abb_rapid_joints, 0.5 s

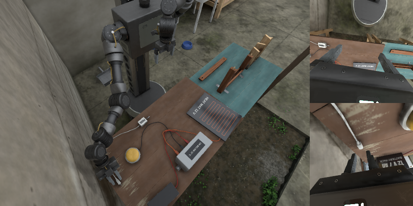R joints 50 20 54 54 -6 -78 -49, 668 -660 49, 62 -1 -79, 2 100 0, 30. L joints 140 -7 -102 117 -48 36 -137, 312 -53 293, 0 0 -100, 0 100 0, 110. Torso joints 705. Base. Camera 853 -560 964, -40 33 -85, 62 79 1
T_ROB_R: MoveAbsJ [50.4,20.3,53.8,54.5,-6.0,-77.5,-49.5], vmax, fine, tool0;
T_ROB_R: g_MoveTo 29.8;
T_ROB_L: MoveAbsJ [140.5,-7.2,-101.6,116.9,-47.9,35.6,-137.2], vmax, fine, tool0;
T_ROB_L: g_MoveTo 110.0;
Set_torso [704.9];
Set_base [0.0,0.0,0.0];

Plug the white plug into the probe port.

T_ROB_R: MoveAbsJ [49.5,20.9,54.7,49.1,-6.6,-72.2,-50.1], vmax, fine, tool0;
